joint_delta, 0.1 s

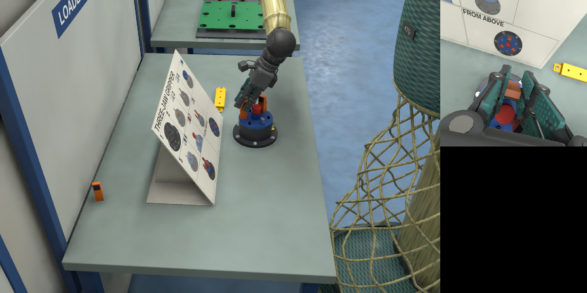R joints 97 49 48 134 39 69 112, 572 -206 127, 43 -9 -90, -20 -98 0, 20. Torso joints 830. Base. Camera 821 990 944, -11 -77 -63, -99 15 0

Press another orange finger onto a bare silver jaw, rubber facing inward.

R500499499497505498497480 B500500500
